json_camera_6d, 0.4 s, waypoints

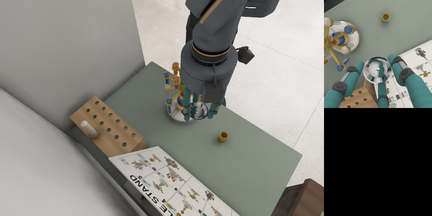R 97 4 490, 7 51 86, 89 35 -28, 56. Base. Camera 706, -7 -50 -86
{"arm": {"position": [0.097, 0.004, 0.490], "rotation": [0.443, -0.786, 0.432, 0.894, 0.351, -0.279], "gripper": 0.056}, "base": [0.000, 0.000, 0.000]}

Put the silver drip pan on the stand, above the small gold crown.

{"arm": {"position": [0.078, -0.125, 0.502], "rotation": [0.017, -0.867, 0.498, 0.998, -0.019, -0.068], "gripper": 0.054}, "base": [0.000, 0.000, 0.000]}
